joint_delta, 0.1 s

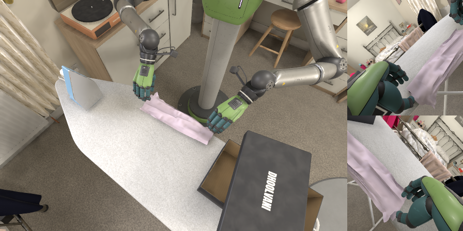R joints 54 39 -65 108 34 -70 49, 572 -115 932, 7 2 -100, 97 24 7, 36, tips 15 22 124, 21 71 125, 4 75 125, -13 74 122, -27 76 109. L joints 28 49 -37 114 34 -48 26, 569 191 949, 32 -14 -94, -86 38 -35, 38, tips 15 -20 124, 21 -73 125, 4 -74 125, -12 -74 122, -27 -76 109. Camera 900 217 1588, -39 -25 -89, -51 86 -2

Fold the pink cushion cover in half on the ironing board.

R519494494466554515446503t500498501i500503500m500500500r500500500l500500500 L581489455451605432428500t500500500i500500500r500500500l500500500
